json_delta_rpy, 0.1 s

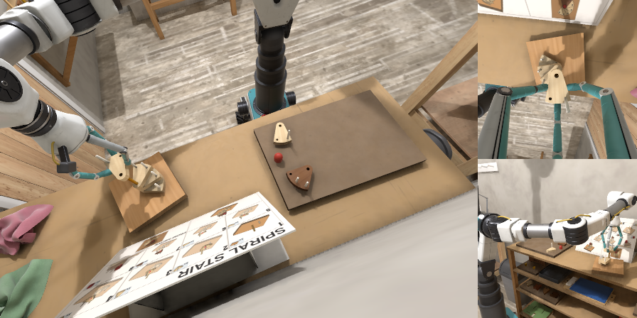R 543 -541 151, -8 1 -100, -20 -98 1, 41, tips 0 -27 198, 23 14 198, -22 13 199. Base. Camera 828 -222 621, -44 -2 -90, 16 98 -10

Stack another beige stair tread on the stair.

{"arm": {"grip": 0.14}}
